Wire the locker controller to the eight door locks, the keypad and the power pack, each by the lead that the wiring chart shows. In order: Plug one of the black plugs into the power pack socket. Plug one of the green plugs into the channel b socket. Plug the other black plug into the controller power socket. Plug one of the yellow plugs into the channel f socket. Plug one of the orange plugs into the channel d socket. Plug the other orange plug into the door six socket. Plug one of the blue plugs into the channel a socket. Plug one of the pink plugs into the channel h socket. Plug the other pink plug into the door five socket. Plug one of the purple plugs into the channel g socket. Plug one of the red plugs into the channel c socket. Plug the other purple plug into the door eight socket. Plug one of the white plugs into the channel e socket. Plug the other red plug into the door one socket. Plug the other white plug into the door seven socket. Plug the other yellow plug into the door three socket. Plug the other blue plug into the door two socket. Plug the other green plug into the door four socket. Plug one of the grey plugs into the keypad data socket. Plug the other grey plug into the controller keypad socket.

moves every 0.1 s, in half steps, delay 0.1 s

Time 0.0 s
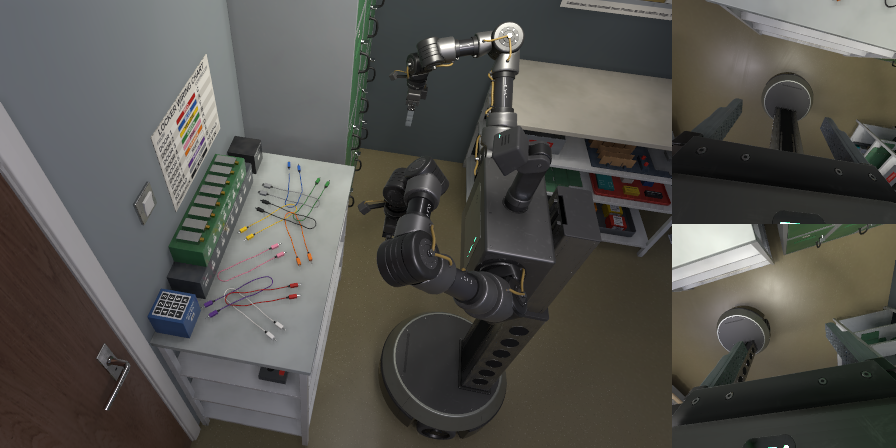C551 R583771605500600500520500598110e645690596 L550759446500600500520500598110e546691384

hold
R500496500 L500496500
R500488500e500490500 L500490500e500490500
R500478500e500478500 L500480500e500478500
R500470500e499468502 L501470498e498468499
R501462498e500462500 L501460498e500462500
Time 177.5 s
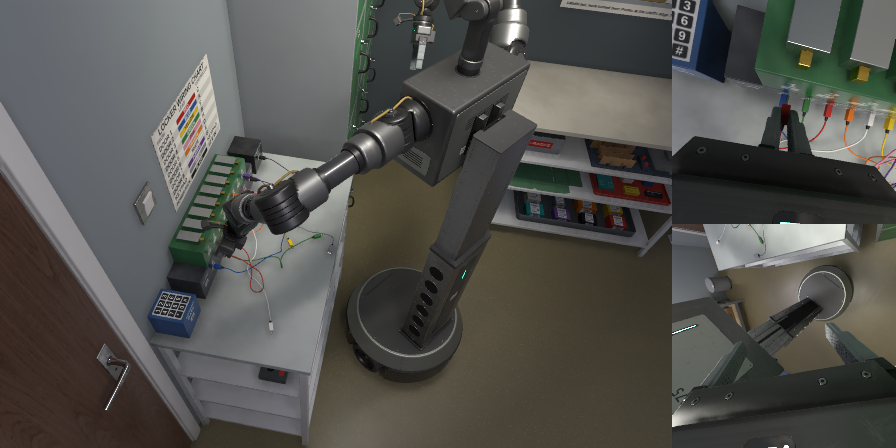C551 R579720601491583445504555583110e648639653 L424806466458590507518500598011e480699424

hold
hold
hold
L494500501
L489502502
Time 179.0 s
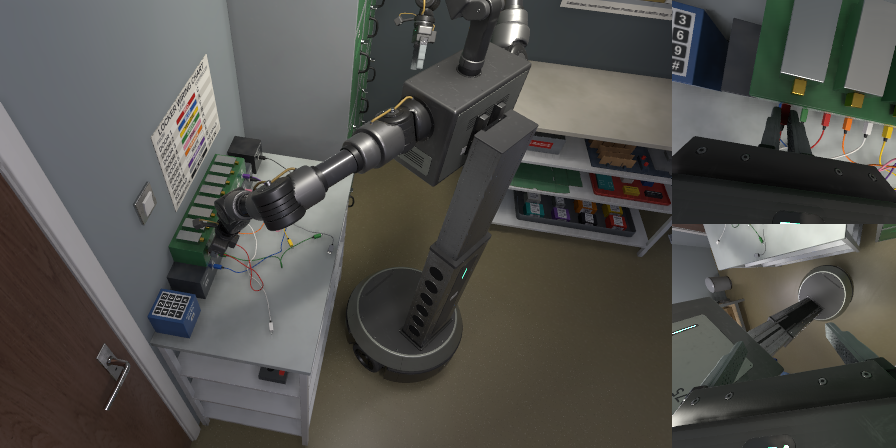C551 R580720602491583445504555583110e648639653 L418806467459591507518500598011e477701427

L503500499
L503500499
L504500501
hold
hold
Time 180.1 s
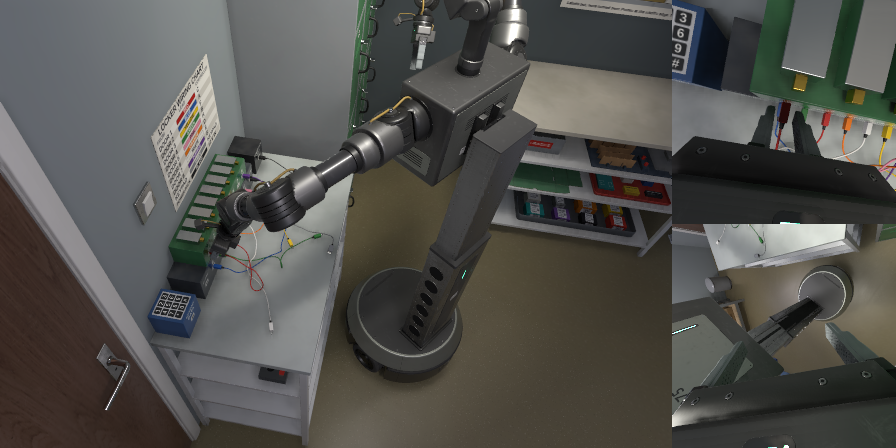C551 R579721602491583445504555583110e648639653 L419806467458591508518500598026e477700426

L518470495500514500500
L529472481500538500500e544482455
L538482468499564497500e548482453
L541500460498584496500e538488465
L538514458498594496500
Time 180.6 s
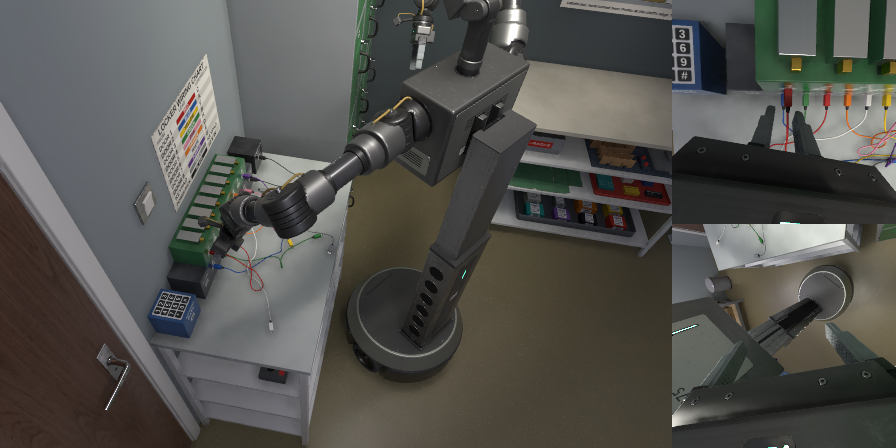C551 R579721602491583445504555583110e648639653 L425801464463591518544501590026e485697418

L531520460498596496500
L529520464497596498500
L532518466497598498500
L535518465496598499500
L535518465496598499500
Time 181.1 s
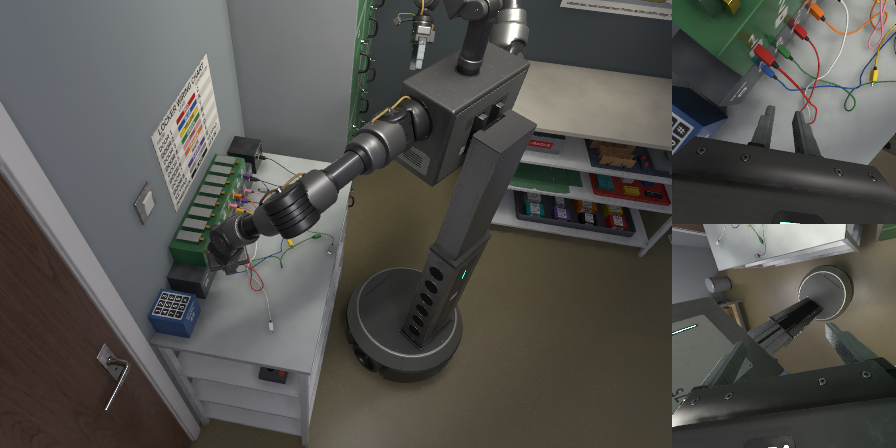C551 R579721602491583445504555583110e648639653 L434805453492593537598500521026e485695419

L534518467496598499500
L533520469494596501500
L533520469496598502500
L533520469496598502500
L534518470495598504500
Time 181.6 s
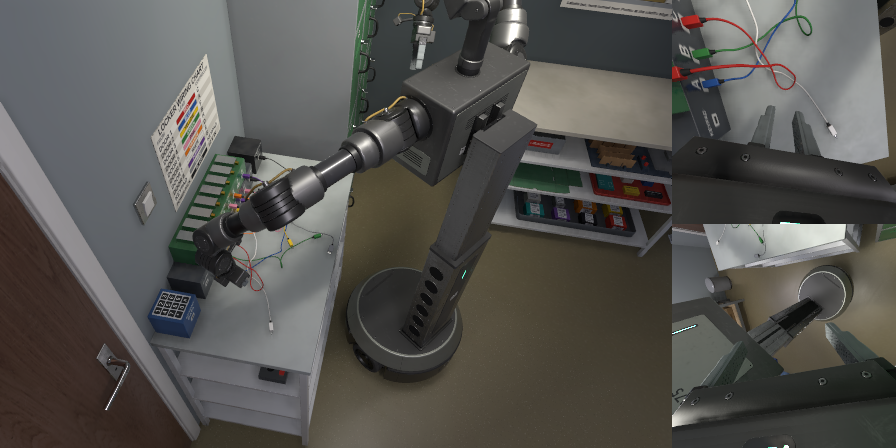C551 R579721602491583445504555583110e648639653 L443810443522594526576500435026e476701428

L534518467497598505500
L530518465498598503500
L531520463498598503500
L531520463499598504500
L531520463501598503500
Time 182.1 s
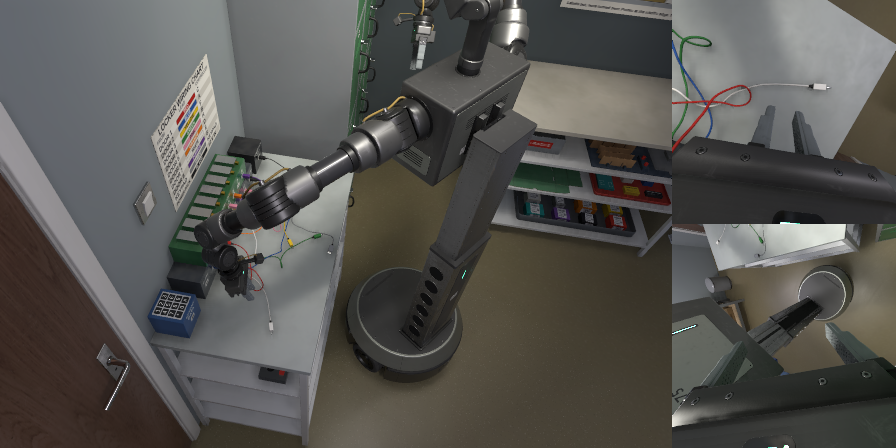C551 R579721602491583445504555583110e648639653 L451816434530595499495500400026e474704431

L533518464501598503500
L533520464502598504500
L533520464505594503500
Re501500498 L531522463503588502500e520488477
L525522469503578502500
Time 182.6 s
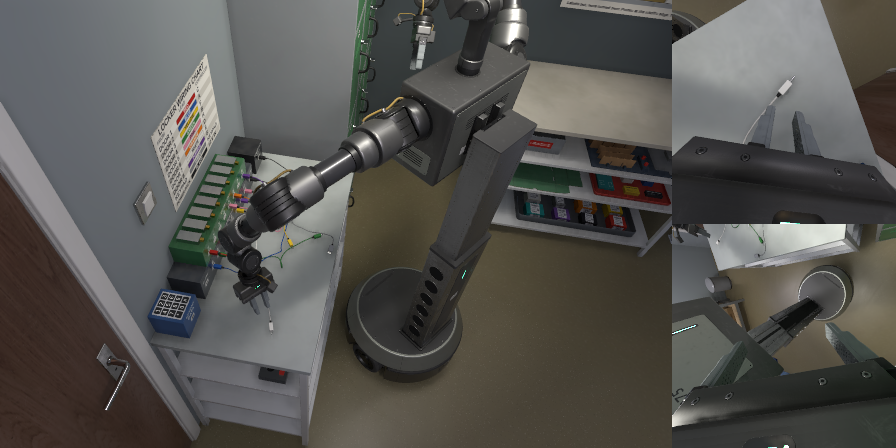C551 R579721602491583445504555583110e648639653 L460821425515596478418500443026e477700426

L518522480504554501500
L513518484502532501500
L503512495500514500500
L503504499
L502500501500500500500
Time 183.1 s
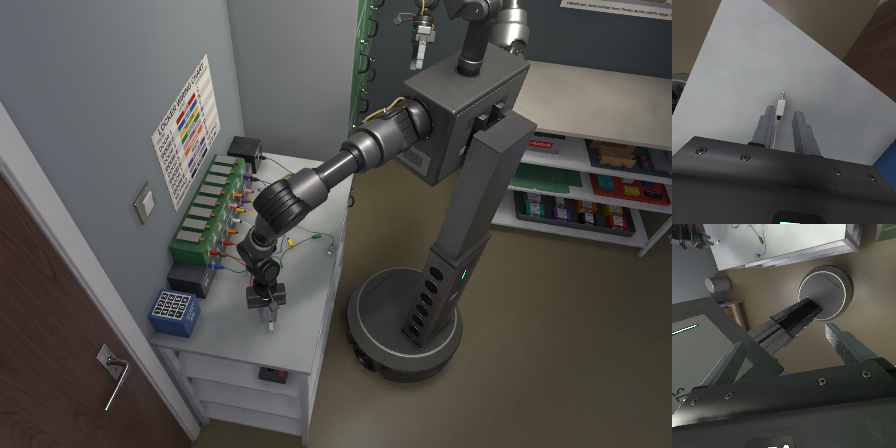C551 R579720601491583445504555583110e648639653 L464827419504597476401500485026e479700424

hold
hold
hold
hold
L502518501500496500500
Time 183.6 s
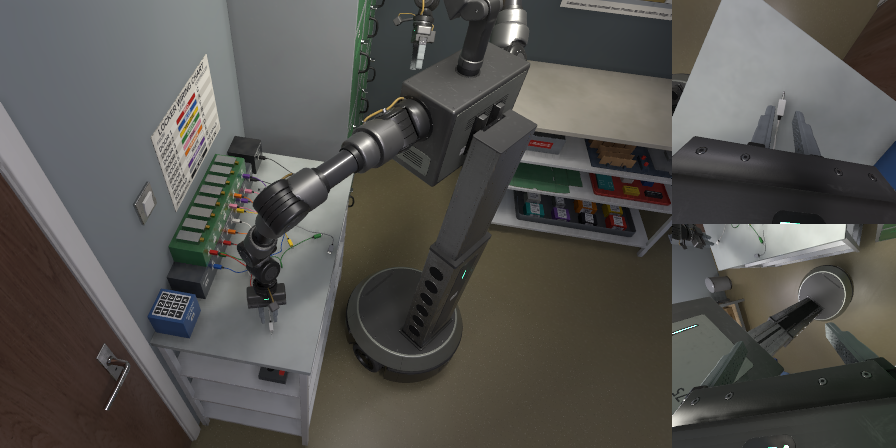C551 R579721601491583445504555583110e648639653 L464827419504597476401500485026e479700424

L502536504500492500500
L501542506500492500500
L501540503
L502530501500498500500
L500516500
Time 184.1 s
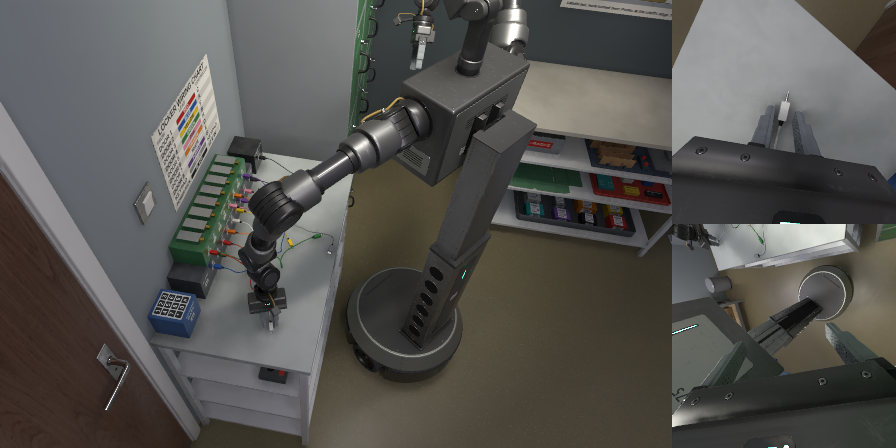C551 R579721602491583445504555583110e648639653 L465836420505597476402500480026e475707429

hold
L502500501
L502500501500500500474
hold
hold
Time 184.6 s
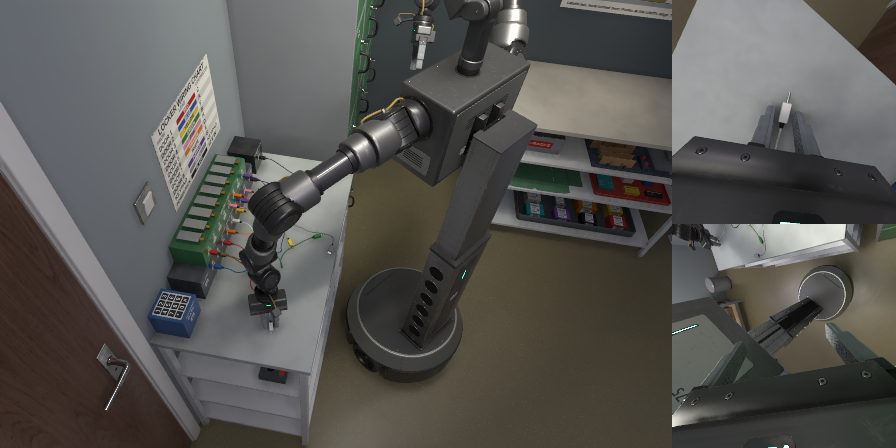C551 R579721602491583445504555583110e648639653 L465837420505597476402500479026e475709430

hold
hold
hold
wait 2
L504484505
L511466512499496502500
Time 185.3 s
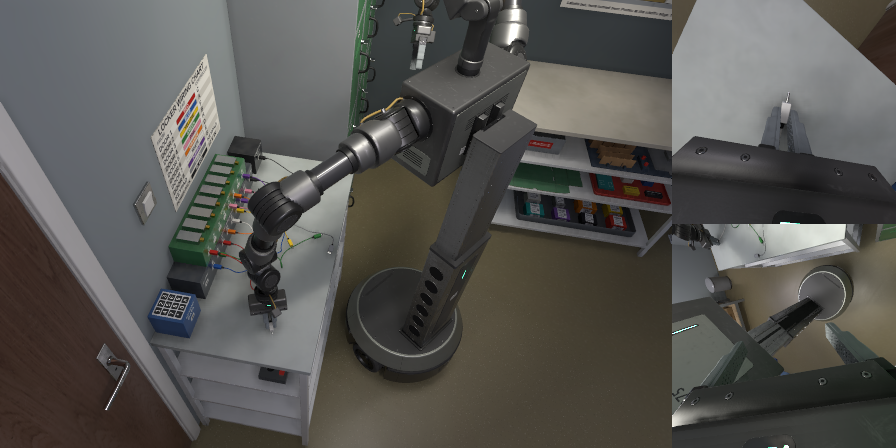C551 R579721602491583445504555583110e648639653 L465837420505597476402500480011e475709430

L527458525497482505500
L543456543493464510500
L549458564491442511500
L550460581488424511500
L539464593488414507500
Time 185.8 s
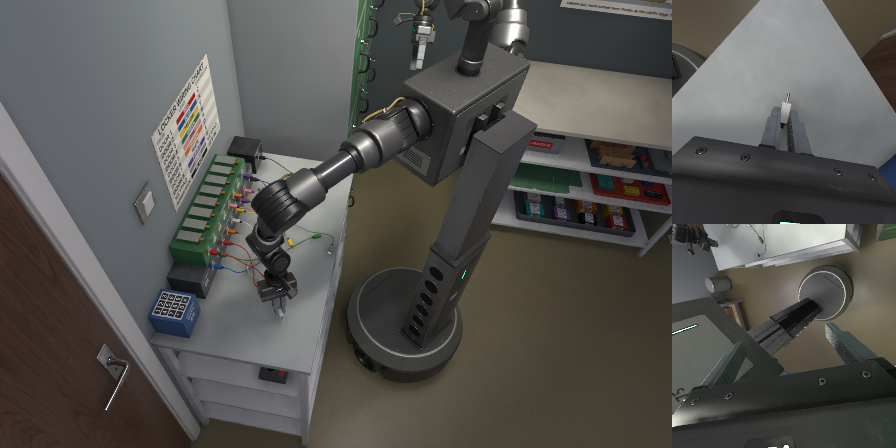C551 R579720601491583445504555583110e648639653 L473827429506596473411493455011e478702426

L531468602491410503500
L523472604492408502500
L519472606493406503500
L510470605494406501500
L501470604497408501500
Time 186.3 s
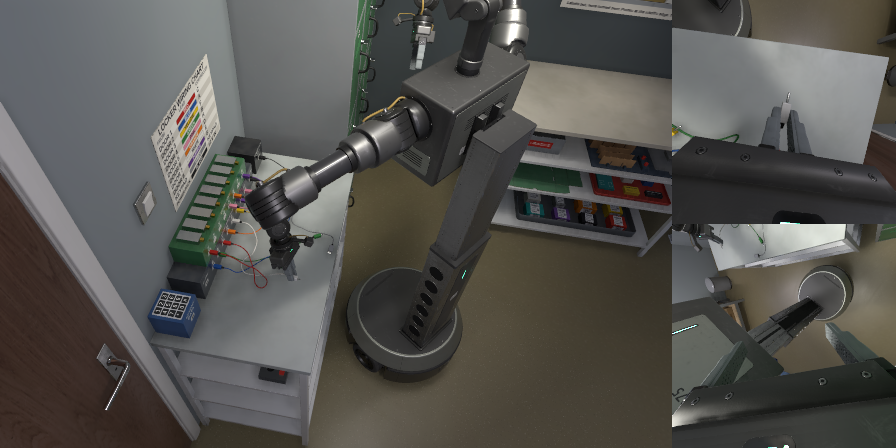C551 R579721602491583445504555583110e648639653 L481818456523595477474483405011e473706433

L491468604497408501500
L485468603497408501500
L480468607499408502500
L478470606499408502500
L473472602499408502500e487492516
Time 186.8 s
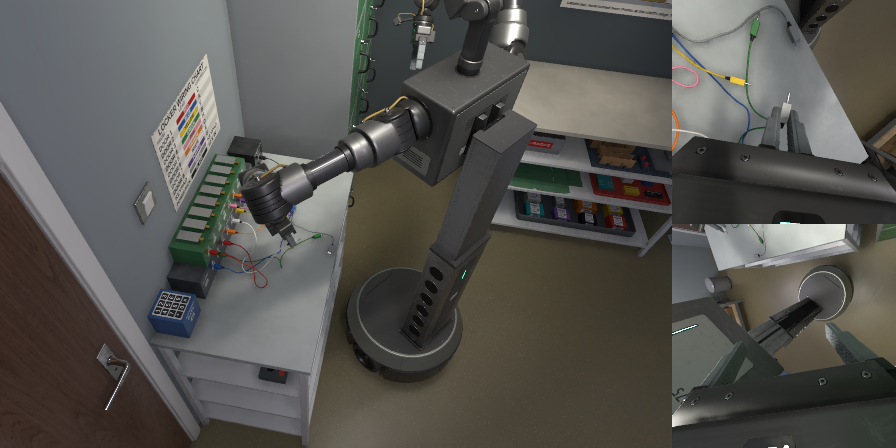C551 R579721602491583445504555583110e648639653 L479809484532595500555481419011e469707437

L468474599499410504500e488494518
L463474600498408506500
L463476596498408503500
L458478590497408505500
L455482583497408505500
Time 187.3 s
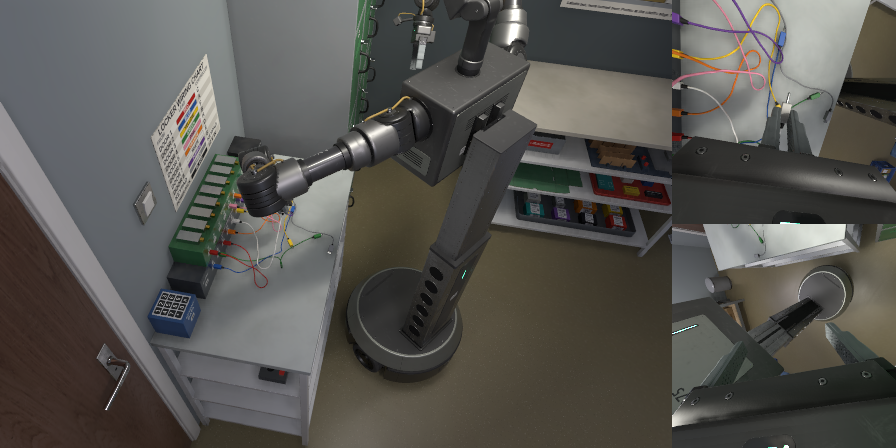C551 R579721602491583445504555583110e648639653 L470802512519596521598483490011e466707443

L451490578496408507500
L448498571494408506500
L447502563493408507500
L444506552493408510500e474514586
L440512540492414512500
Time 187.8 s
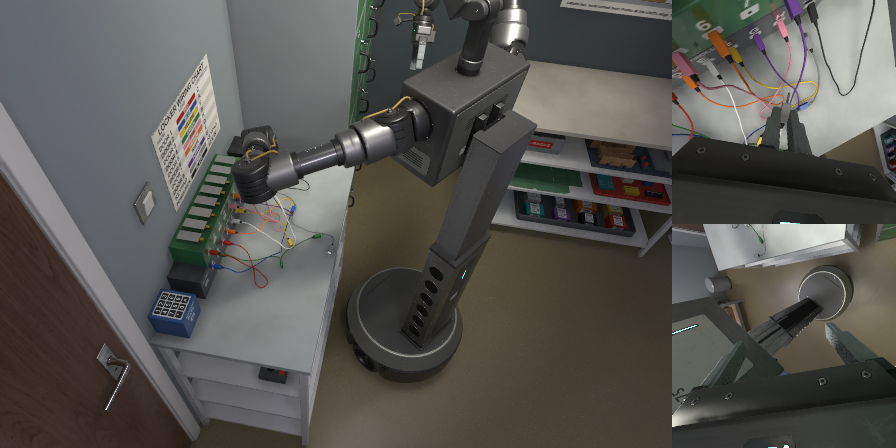C551 R579721601491583445504555583110e648639653 L456800532493597521572490569011e459712460

L438518529490420512500
L442524519492442509500
L446524512494468506500
L462518506496486502500
L480512501
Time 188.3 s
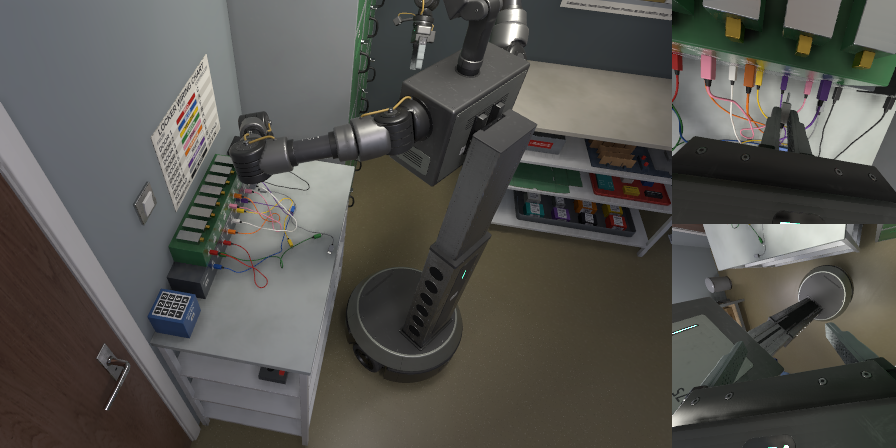C551 R579721602491583445504555583110e648639653 L440805540477597505520500598011e455716479

L491506499
hold
hold
hold
hold
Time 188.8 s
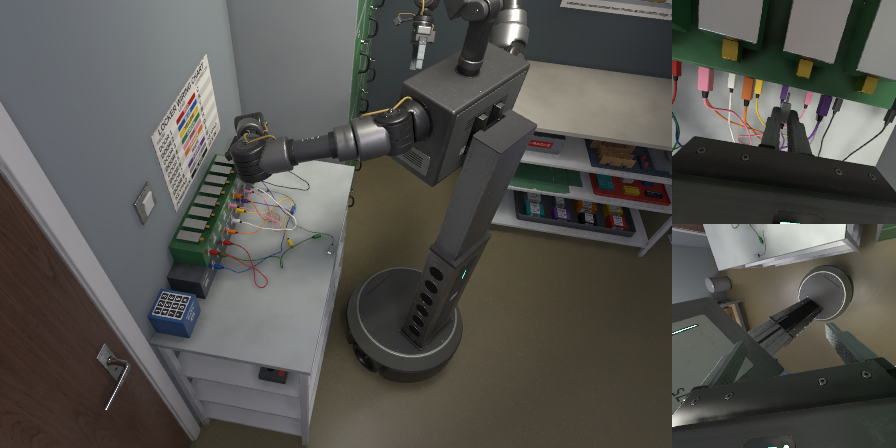C551 R579721602491583445504555583110e648639653 L437806540476597504518500598011e455717481

hold
hold
L497498498
L492498497
L486500500
L483500503
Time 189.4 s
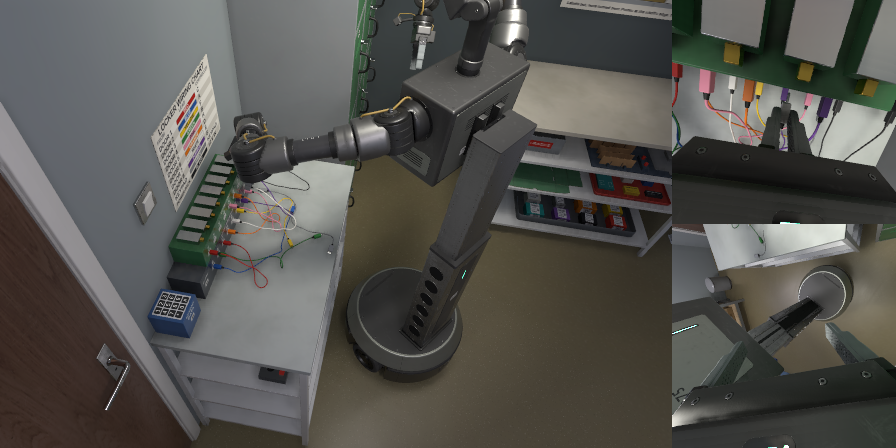C551 R579721602491583445504555583110e648639653 L437806540476597504518500598011e455717481

L480500506
L473502504
L474502502
L474502502
hold
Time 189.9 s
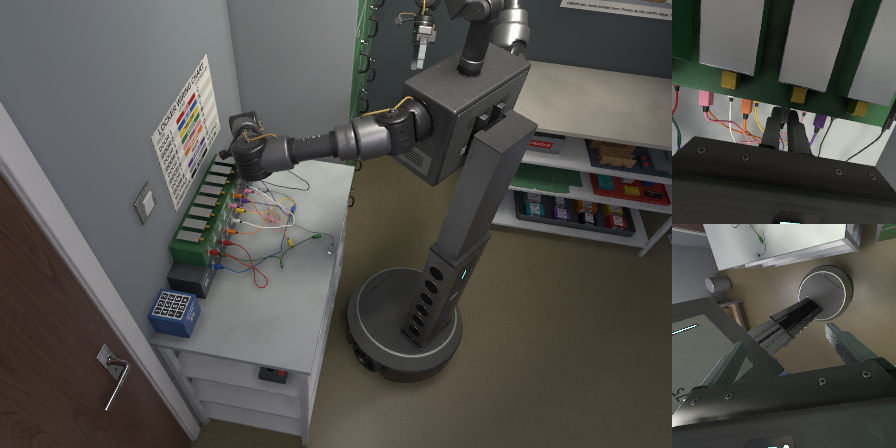C551 R580720602491583445504555583110e648639653 L433806541477597504518500598011e455717482

L483504501
L490504501
L496502499
L501502498
L504502498
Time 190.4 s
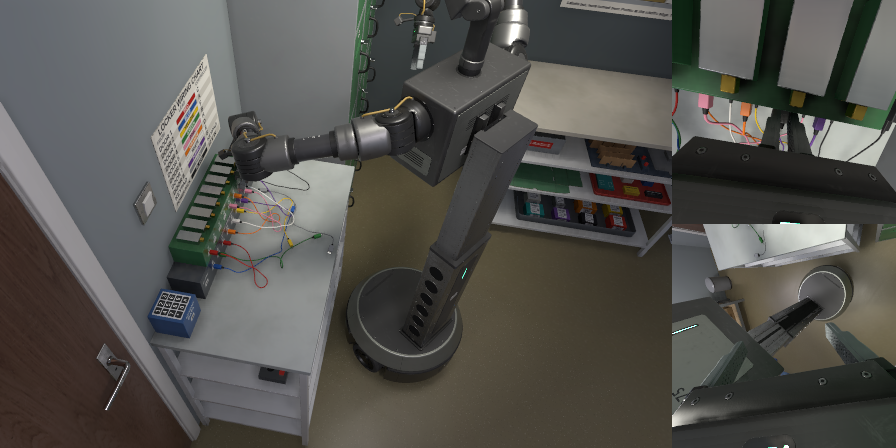C551 R580721602491583445504555583110e648639653 L432806541477597504518500598011e455717482

hold
hold
L504502498500500500515
hold
L503500499
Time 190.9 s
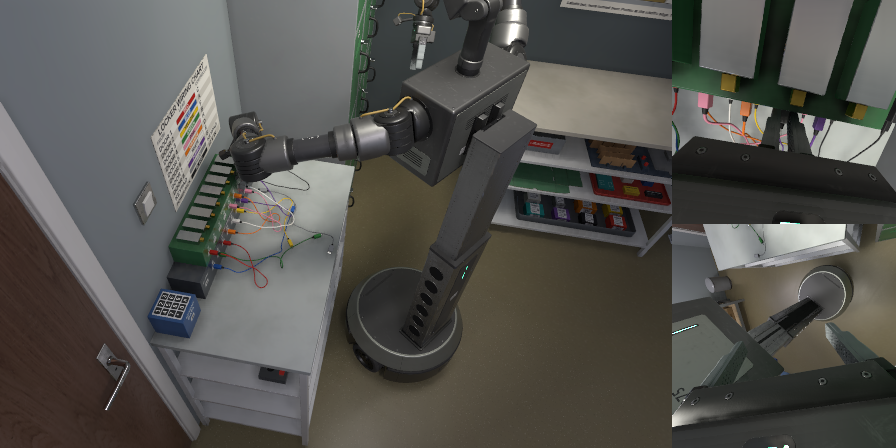C551 R579721602491583445504555583110e648639653 L432806541476597504518500598015e455717482

hold
L503490499500502500500
L511476495500506500500
L520464487499524497500
L533462476498550496500
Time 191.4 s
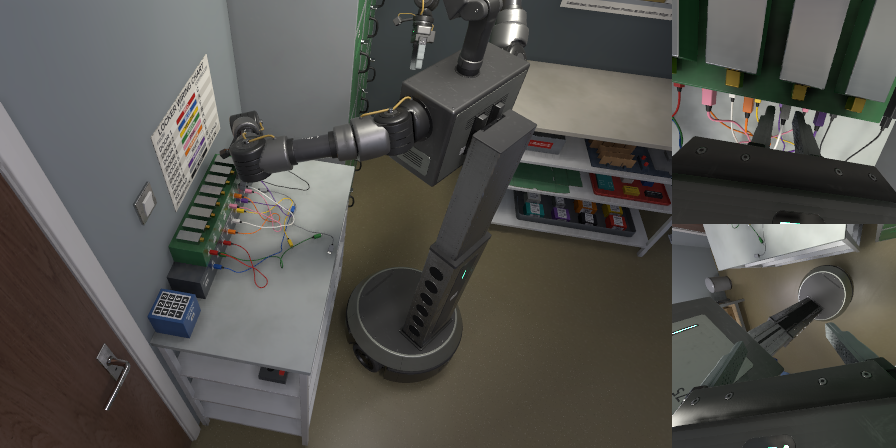C551 R579721602491583445504555583110e648639653 L434804540476597505520500598026e455716480

L539470470498572496500e506472437
L540482469497586493500e509474436
L536492471496592495500e510482444
L531496470496594495500e510484456
L530498472493594496500
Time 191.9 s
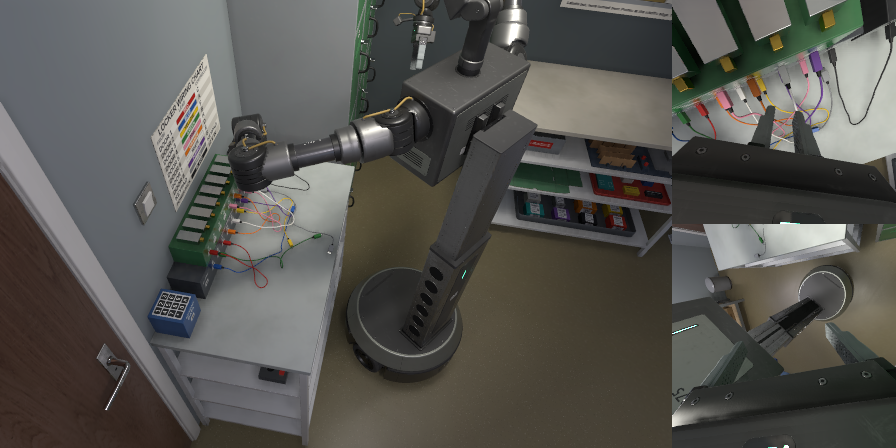C551 R579720601491583445504555583110e648639653 L443797533487598515577501564026e457710465

L530498469492596497500
L531500468494594498500
L533500469496594499500
L533500469494594501500
L533500469493594503500
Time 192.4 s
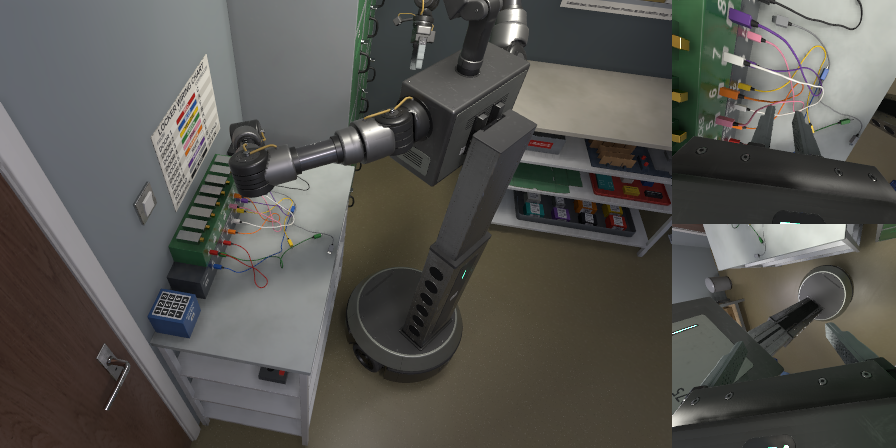C551 R579721602491583445504555583110e648639653 L452797525503599514598500481026e459708459

L536500467493594503500
L540502464495594504500e502492494
L541504463497594505500e503494492
L539506463497594505500e503494488
L539510463498594506500
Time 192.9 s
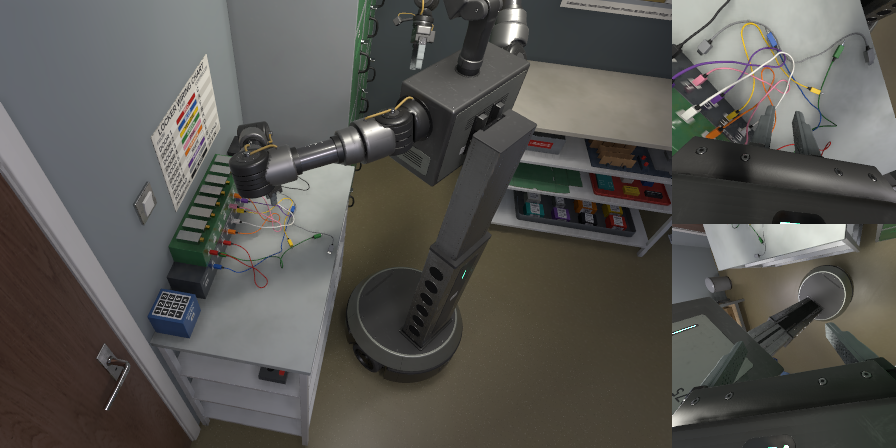C551 R579721602491583445504555583110e648639653 L462797515507600504547500412026e459706457

L536516464498594506500
L533528464499594504500
L531540468501594506500
L526556474503592507500
L522574481504592505500
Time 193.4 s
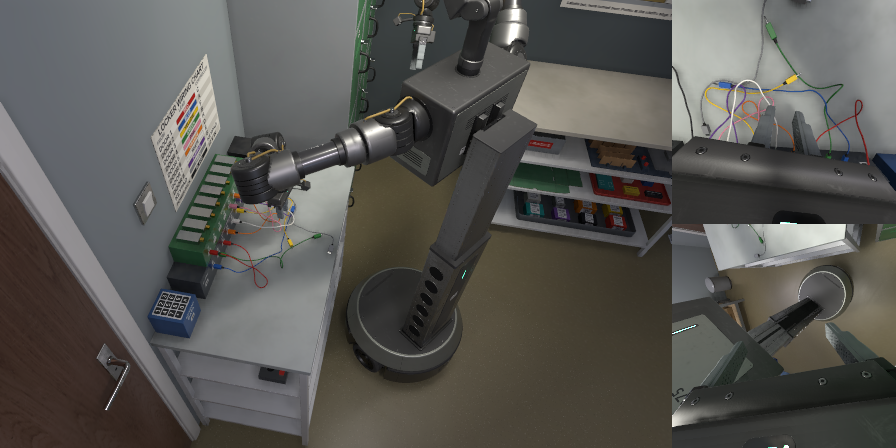C551 R579721602491583445504555583110e648639653 L471804506502600499461500408026e461708453

L517580489505580503500
L512576493503564502500
L505562496503546502500e501522510
L501546498502528501500
L499526497502514501500
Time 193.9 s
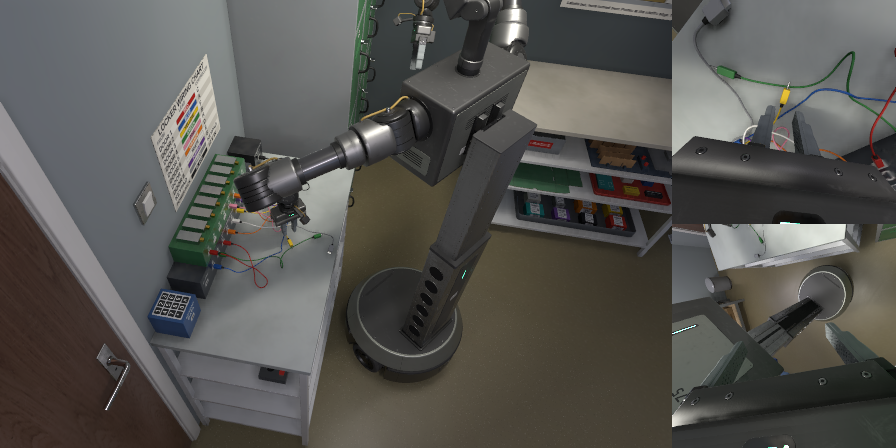C551 R579721602491583445504555583110e648639653 L475824503499600501412500453026e462717454

L501512498
hold
hold
hold
hold
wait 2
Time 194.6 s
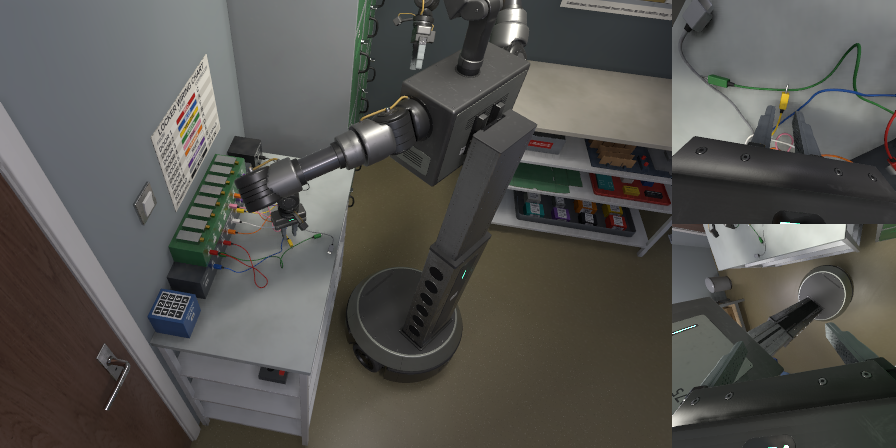C551 R579721602491583445504555583110e648639653 L475827502499600502409500458026e462718455

L500516500497498498500
L500534500492496494500
L502542501491498496500
L501540503
L500530500498500499500
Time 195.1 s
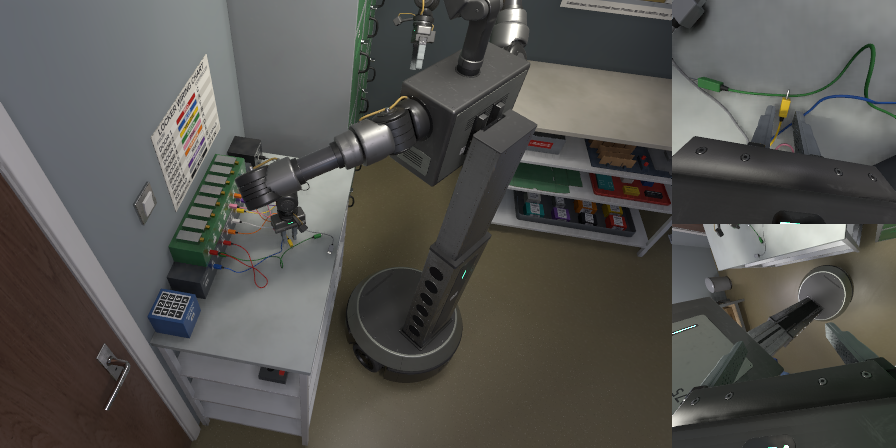C551 R579721602491583445504555583110e648639653 L475834503501600497410500457026e461722460

L502516497
L502506497
hold
hold
L499500502500500500474
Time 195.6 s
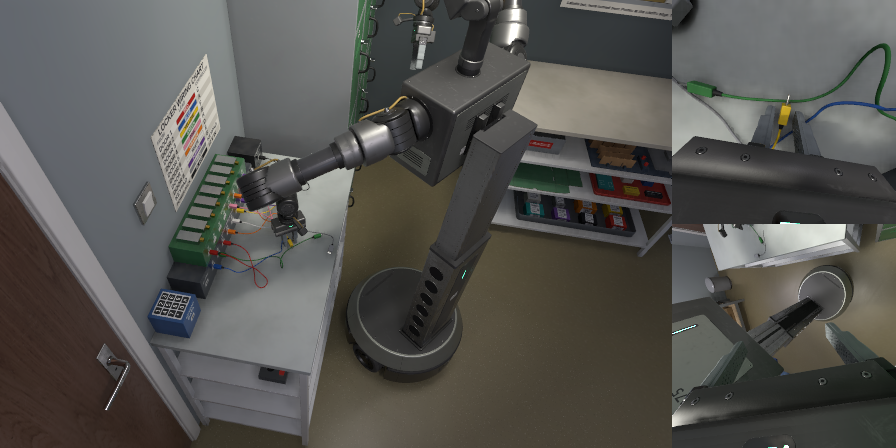C551 R579720601491583445504555583110e648639653 L475838502502600497410500457026e461725461

hold
hold
hold
hold
hold
L503480499500496500500
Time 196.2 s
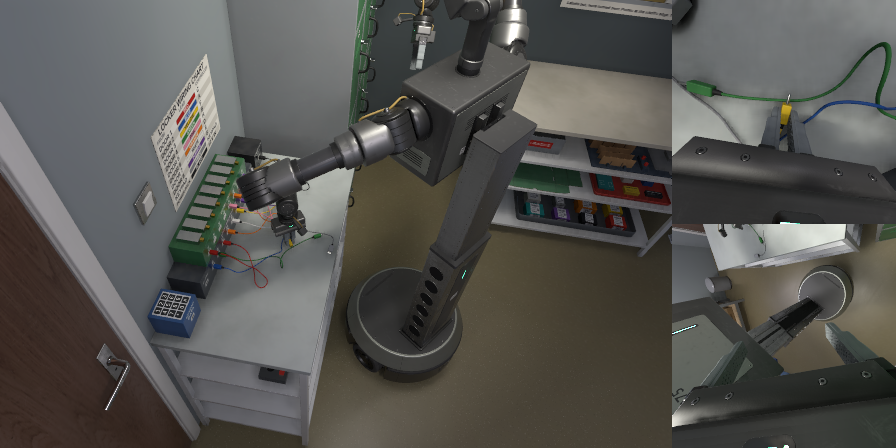C551 R579721601491583445504555583110e648639653 L475838502502600497410500457011e461725462

L504464493500490500500
L508460481500470500500
L513464470500446500500
L514470461500424500500
L513474456500412500500
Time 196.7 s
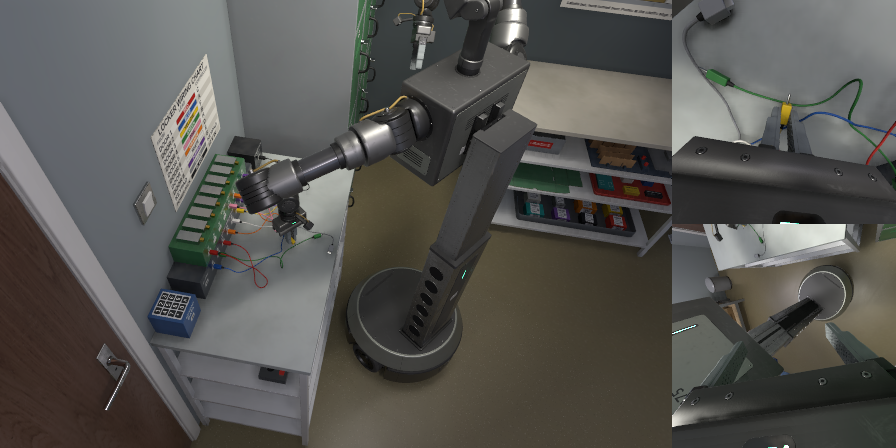C551 R579721602491583445504555583110e648639653 L477829498503600497427500432011e462720455

L508474455500406500500
L504474454500406500500
L500472457500404500500
L496470459500404500500
L491470463500406500500
